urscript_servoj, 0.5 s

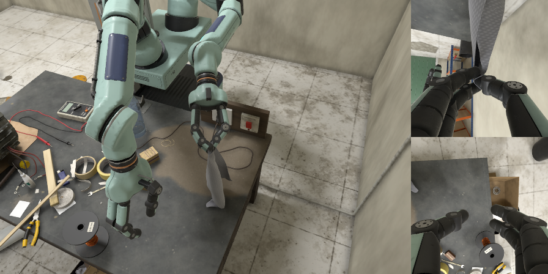R joints 32 37 -39 60 -4 68 17, 468 -845 629, 13 -21 -97, -18 -97 18, 40, tips 0 -32 177, 15 30 178, -15 31 178. L joints -31 95 69 56 67 -41 149, 548 -590 667, 41 -80 -44, 88 47 -5, 0, tips 0 2 175, 15 -7 178, -15 -5 178. Torso joints 136. Camera 776 -1068 1305, -30 59 -75, 91 41 -4
servoj([0.5555, 0.6411, -0.6880, 1.0470, -0.0627, 1.1880, 0.2921]) # right
rq_move(188) # right
set_thumb([0.000, -0.032, 0.177]) # right
set_index([0.015, 0.030, 0.178]) # right
set_middle([-0.015, 0.031, 0.178]) # right
servoj([-0.5495, 1.6511, 1.2124, 0.9854, 1.1769, -0.7180, 2.6078]) # left
rq_move(255) # left
set_thumb([0.000, 0.002, 0.175]) # left
set_index([0.015, -0.007, 0.178]) # left
set_middle([-0.015, -0.005, 0.178]) # left
set_torso([0.136])

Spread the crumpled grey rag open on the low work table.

servoj([0.5606, 0.6705, -0.6885, 1.0066, -0.0672, 1.2041, 0.2998]) # right
servoj([-0.6430, 1.6826, 1.1211, 0.9488, 1.1596, -0.6974, 2.3968]) # left
set_thumb([0.000, -0.025, 0.158]) # left
set_index([0.015, 0.017, 0.166]) # left
set_middle([-0.015, 0.018, 0.166]) # left
